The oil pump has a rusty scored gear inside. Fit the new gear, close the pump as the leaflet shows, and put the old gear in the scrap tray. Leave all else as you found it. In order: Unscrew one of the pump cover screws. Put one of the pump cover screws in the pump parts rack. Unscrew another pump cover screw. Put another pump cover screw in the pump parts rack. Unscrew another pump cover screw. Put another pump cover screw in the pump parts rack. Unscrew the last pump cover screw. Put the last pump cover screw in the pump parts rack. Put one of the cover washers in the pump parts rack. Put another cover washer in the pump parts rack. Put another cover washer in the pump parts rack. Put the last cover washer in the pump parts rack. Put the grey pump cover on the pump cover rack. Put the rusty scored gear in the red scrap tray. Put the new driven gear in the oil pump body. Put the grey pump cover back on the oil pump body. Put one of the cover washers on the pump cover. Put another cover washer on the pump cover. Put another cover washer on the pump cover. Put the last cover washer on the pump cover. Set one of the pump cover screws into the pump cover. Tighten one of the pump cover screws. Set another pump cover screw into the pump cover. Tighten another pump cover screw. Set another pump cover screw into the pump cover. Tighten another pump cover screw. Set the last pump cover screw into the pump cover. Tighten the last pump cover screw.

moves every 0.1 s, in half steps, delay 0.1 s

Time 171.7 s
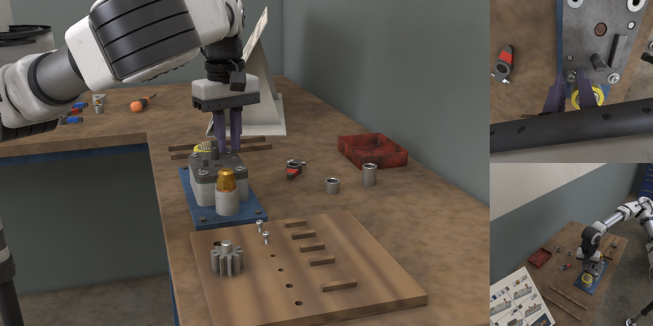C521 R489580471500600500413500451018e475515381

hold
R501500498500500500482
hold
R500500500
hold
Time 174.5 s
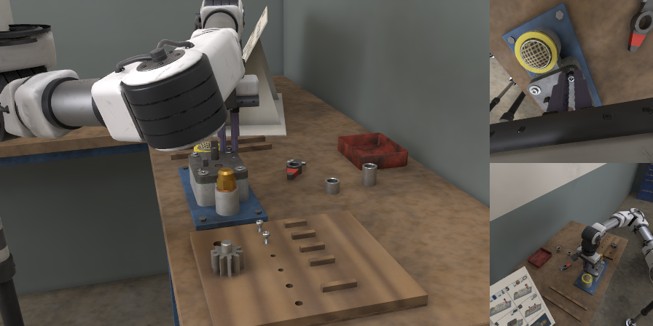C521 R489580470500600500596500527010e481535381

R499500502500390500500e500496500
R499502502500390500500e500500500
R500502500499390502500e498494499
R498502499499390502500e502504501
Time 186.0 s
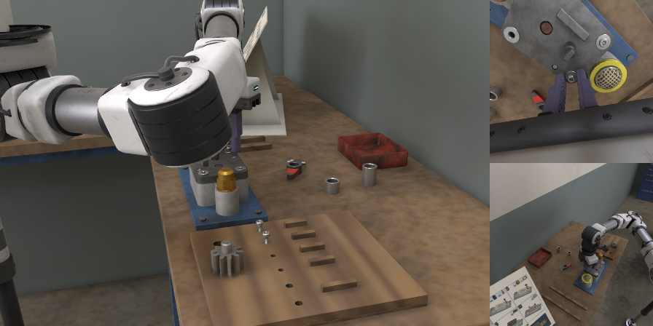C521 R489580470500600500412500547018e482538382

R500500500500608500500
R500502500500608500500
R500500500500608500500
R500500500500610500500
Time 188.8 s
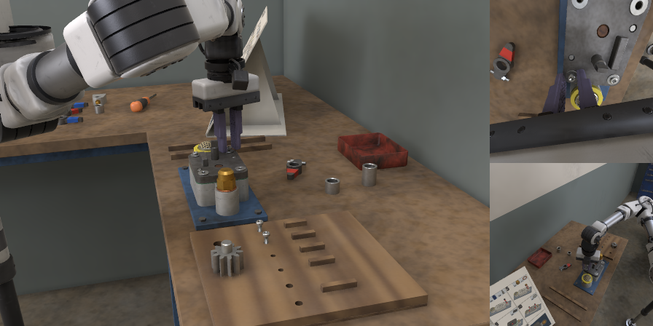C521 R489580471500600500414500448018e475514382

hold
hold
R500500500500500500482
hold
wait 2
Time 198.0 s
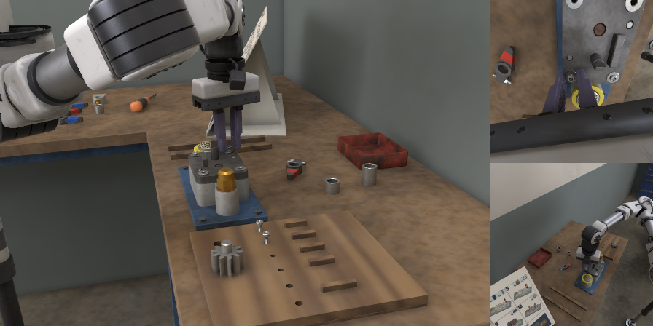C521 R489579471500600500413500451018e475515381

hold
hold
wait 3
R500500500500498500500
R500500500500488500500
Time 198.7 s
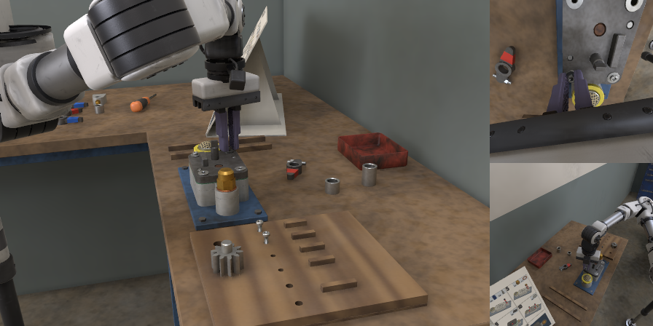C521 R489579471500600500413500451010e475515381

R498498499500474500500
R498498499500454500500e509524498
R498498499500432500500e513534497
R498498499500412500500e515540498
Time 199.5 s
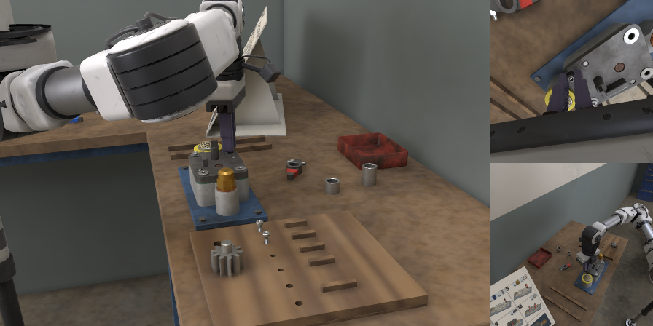C521 R489579471500600500493500400010e479526381

R500500500500390500500e513542506
R500498500500390500500e513542506
R500498500500390500500e503508503
R500498500500390500500e499496502
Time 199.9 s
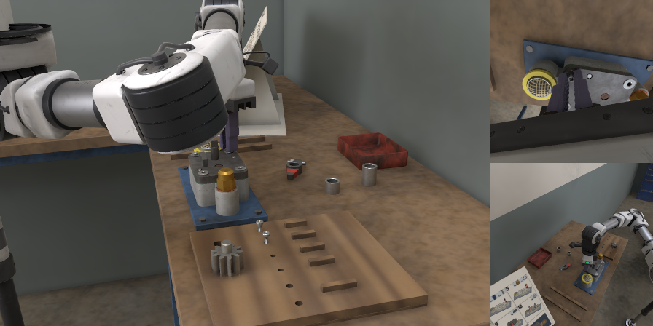C521 R489579470500600500567500426010e481534381

R500498500500390500500e501502502
R500498500500390500500e498494499
R500498500500392500500e500498500
R500498500500392500500e503510503
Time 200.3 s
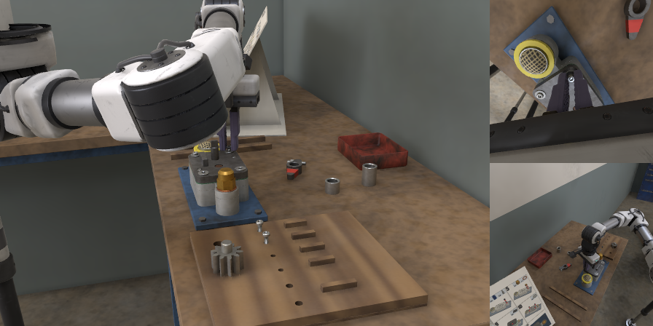C521 R489579470500600500600500497010e481534381

R500500500500390500500e499496502
R500500500500390500500
R500500500500390500500e499496502
R500500500500390500500e498492499
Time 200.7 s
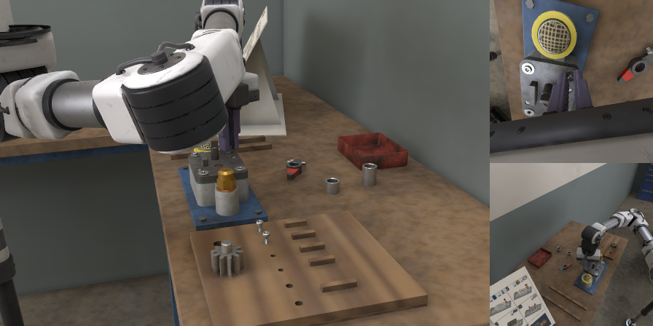C521 R489579470500600500565500576010e481534381

R500500500500392500500e502506501
R499500502500392500500e500496500
R499500502500390500500e499494502
R500498500500390500500e503512503
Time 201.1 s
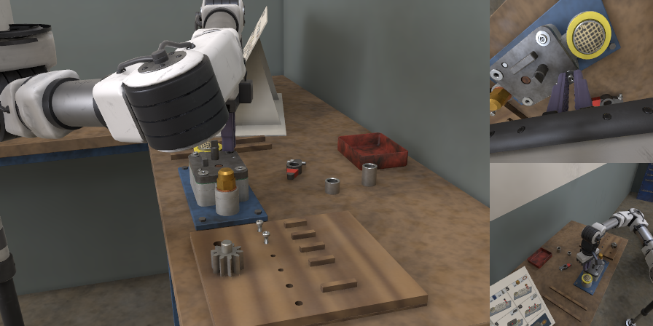C521 R489579470500600500491500600010e481533381

R500500500500390500500e500500500
R500500500500392500500e500496500
R500500500500394500500e503512503
R500500500500402500500
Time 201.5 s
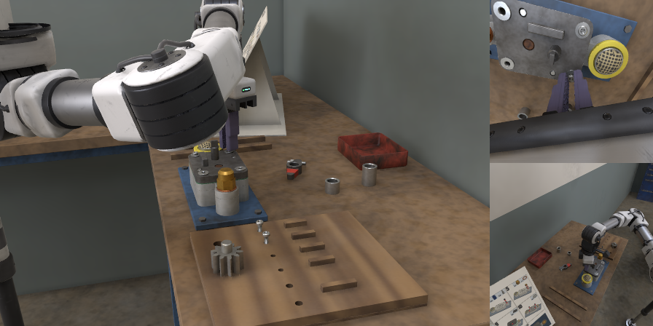C521 R489579470500600500429500570010e481534381

R500500500500414500500
R500500500500436500500
R500502500500458500500
R500500500500480500500
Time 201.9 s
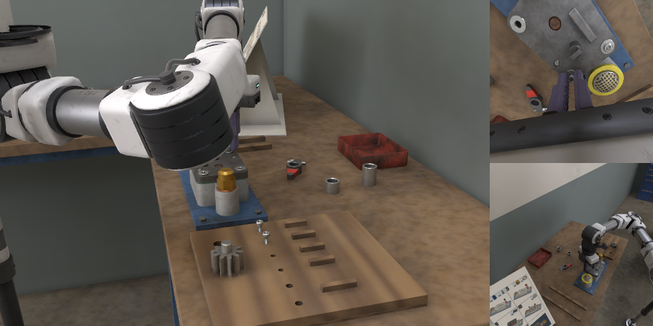C521 R489579471500600500402500522010e483539382

R500496500
R499496502
R499496502
hold
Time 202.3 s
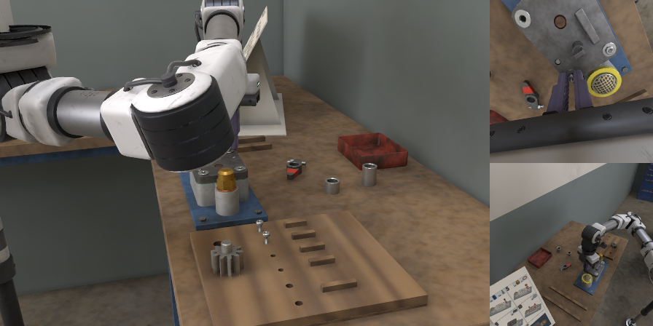C521 R489579471500600500401500517010e483540382

R500498500500500500500
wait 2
R500496500
R500488500
R500476500
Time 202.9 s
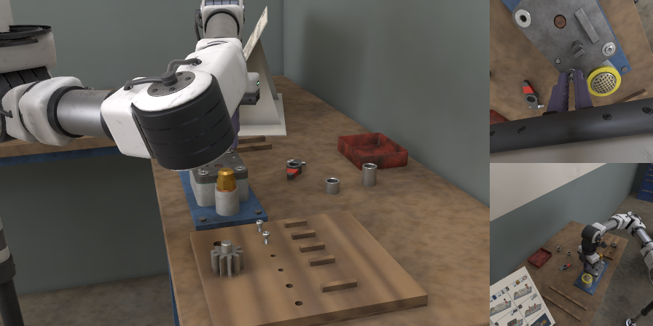C521 R489578471500600500401500517010e483539383

R501466498
R501454496
R503448490
R507454469500506500500
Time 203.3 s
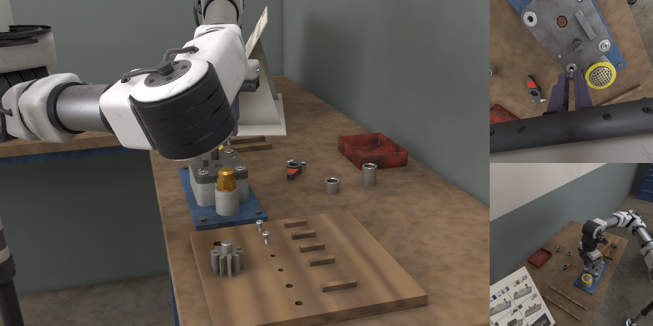C521 R489571470500600500401500517010e483536383

R512466443500514500500e455470454
R519482426500524500500e433464436
R522492421498530499500e432478437
R525502420499534502500e437502443
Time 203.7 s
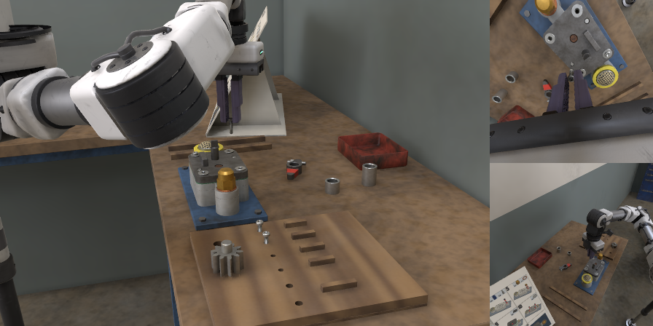C521 R492564460500600500404500526010e474530375

R523504419500536500500
R521504419500536500500
R520500420498534499500
R520502420498534499500e432480462
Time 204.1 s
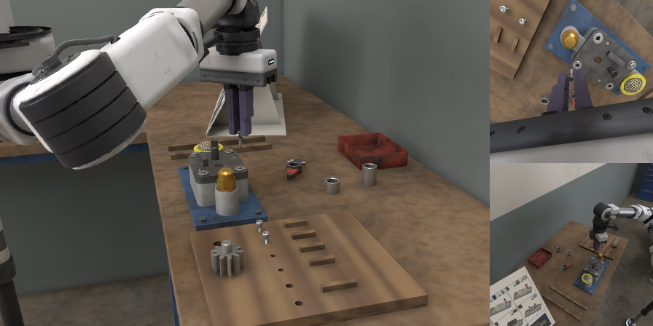C521 R496564443500600500413500550010e461532363

R520504420498534499500e425470464
R521504419500536500500e433484471
R523506419500536500500e445504474
R521508419500534500500e452508478
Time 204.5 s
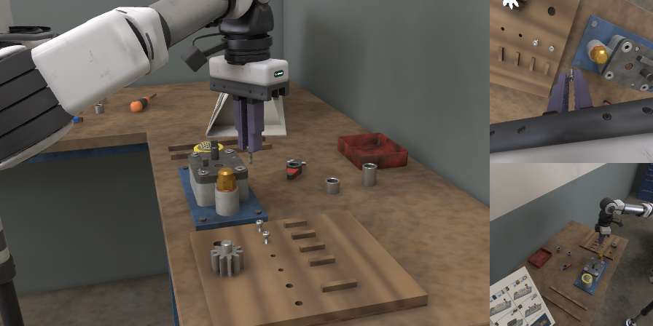C521 R500565426500600500429500570010e446529356

R518510420498534499500
R520516420498536499500
R521524425500536500500
R518542445500534500500
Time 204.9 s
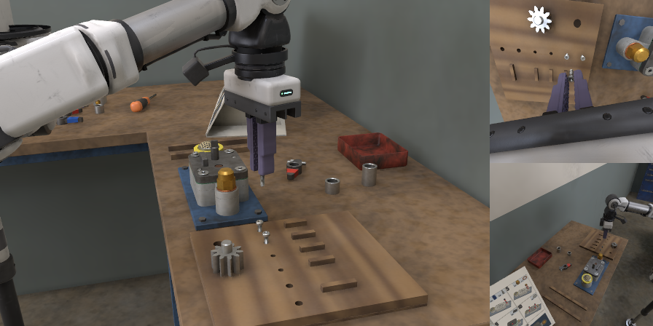C521 R505568406500600500452500588010e435532352

R510558465498532499500
R504562485498526499500
R502556494500520500500
R501544498
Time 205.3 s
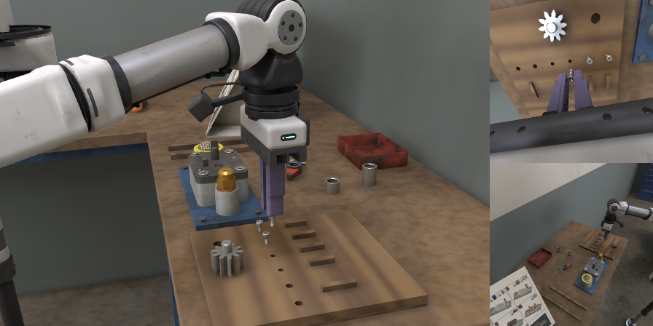C521 R507579400500600500472500596010e433537350

R500534500
R500520500
R500510500
hold
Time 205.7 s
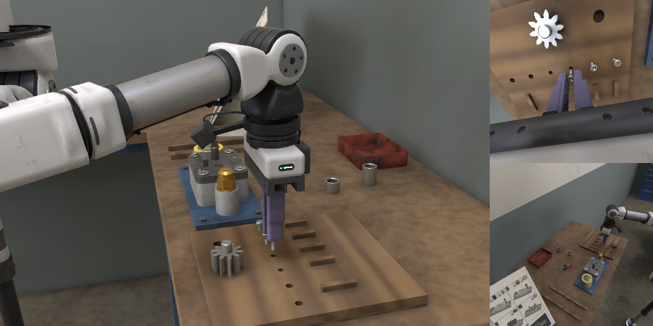C521 R507585399500600500475500597010e432540350

hold
hold
R498502499
R498506499
R500508500
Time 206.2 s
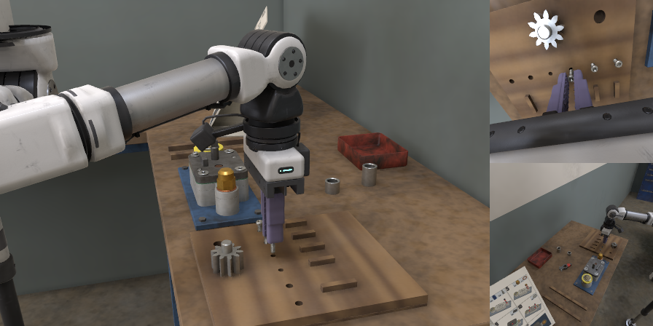C521 R506586399500600500475500597010e432540350

R500508500
R500508500
R500506500
R500504500
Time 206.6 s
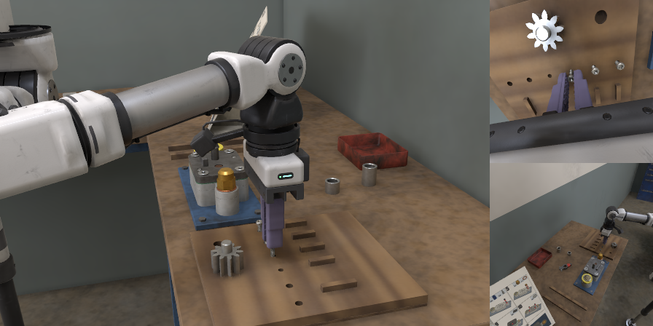C521 R506588399500600500474500597010e432541350

hold
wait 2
R500502500
R502506501
R500510500
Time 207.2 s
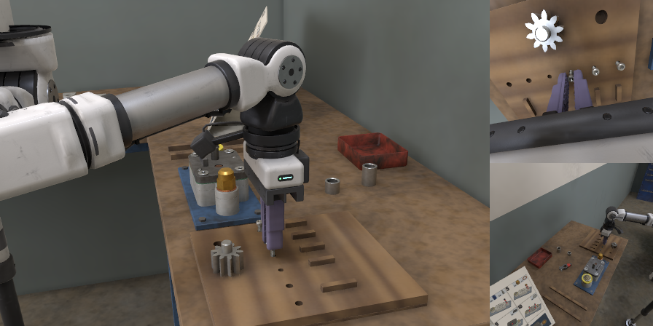C521 R506588399500600500474500597010e432541350

R500508500
hold
R500502500
hold
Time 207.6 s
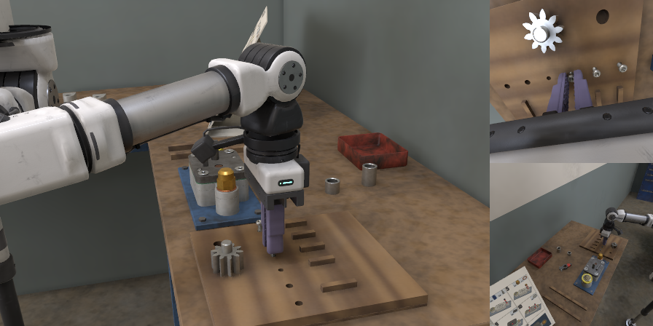C521 R506590399500600500474500597010e432542350

hold
R500500500501500498514
R500500500501500498505
hold
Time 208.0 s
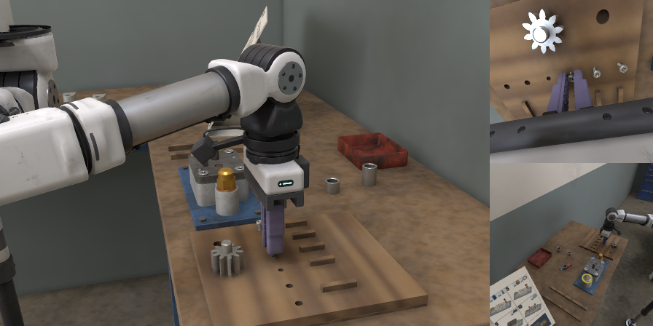C521 R506590399500600500474500597010e431542350

hold
hold
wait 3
R500492500
R500482500
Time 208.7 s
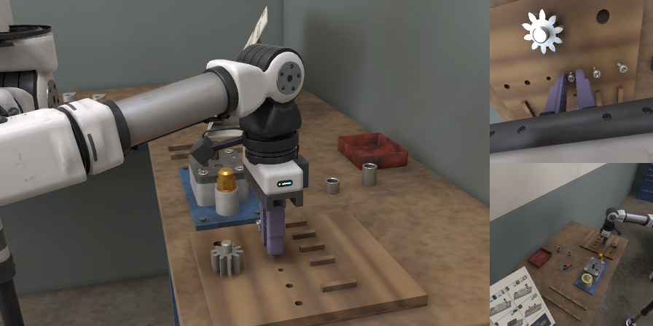C521 R506590399500600500474500597015e431542350

R500470500
R502460501499504502500
R499448502499520502500
R498438508500540500500
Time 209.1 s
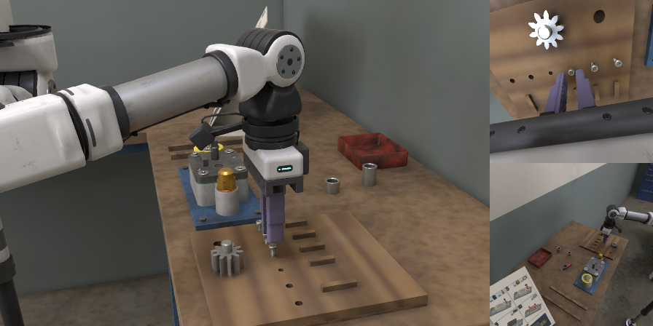C521 R507583399500600500477500597015e432537350

R493436519500566500500
R488444530500588500500
R482460543500600500500e498436514
R477472552500602500500
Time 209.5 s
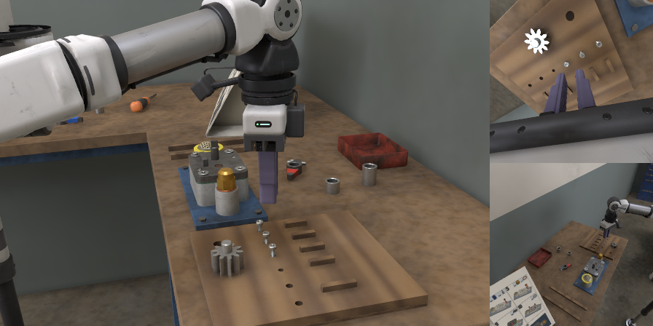C521 R505571403500600500520500598015e433529352

R472482556500602500500
R467488557500602500500
R465492557502602501500e501468511
R464496556502602499500e513494506
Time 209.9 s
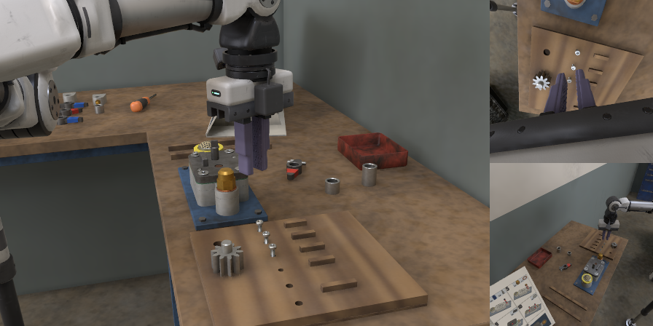C521 R499567415500600499581501558015e432516355

R464498556502604501500e513496506
R462500556500604500500e519494507
R460500555500602500500e523498508
R462498556500602500500e525496509
